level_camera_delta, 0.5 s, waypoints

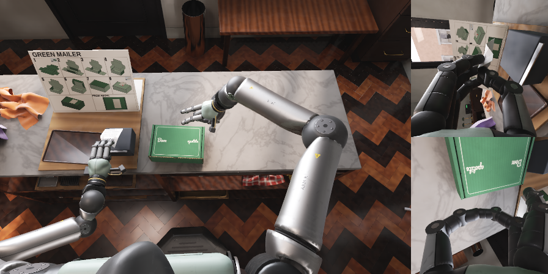R -8 912 469, -41 91 4, -91 -41 2, 0, tips 0 -8 128, 23 77 145, 0 3 130, -23 87 142. L -380 895 359, -3 21 98, 1 98 -21, 0, tips 0 7 144, 23 -1 144, 0 -7 147, -23 0 145. Base. Camera 1940, 1 92 40, 100 -1 0

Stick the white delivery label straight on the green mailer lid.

R500500500t500513490i500501500m500479483r500503499 L505494500499500500500t500493497i500500500m500508497r500500500
